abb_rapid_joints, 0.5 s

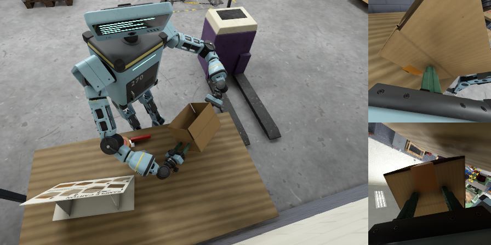R joints 57 29 -52 57 142 -75 38, 516 -112 133, -8 100 -4, -78 -8 -62, 59. L joints 70 52 -74 90 126 -47 -76, 489 161 135, 8 -85 -53, -100 -9 0, 0. Torso joints 485. Base. Camera 761 -508 1115, -30 45 -84, 78 62 5
T_ROB_R: MoveAbsJ [57.4,29.0,-52.0,57.1,142.0,-75.3,37.8], vmax, fine, tool0;
T_ROB_R: g_MoveTo 58.8;
T_ROB_L: MoveAbsJ [69.6,52.1,-73.8,90.5,126.0,-47.5,-76.3], vmax, fine, tool0;
T_ROB_L: g_MoveTo 0.0;
Set_torso [484.9];
Set_base [0.0,0.0,0.0];

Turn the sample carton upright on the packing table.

T_ROB_R: MoveAbsJ [58.0,27.7,-53.5,54.8,141.2,-75.5,55.7], vmax, fine, tool0;
T_ROB_L: MoveAbsJ [67.8,50.7,-73.5,89.0,126.1,-46.9,-78.3], vmax, fine, tool0;
Set_base [-0.1,0.2,0.0];
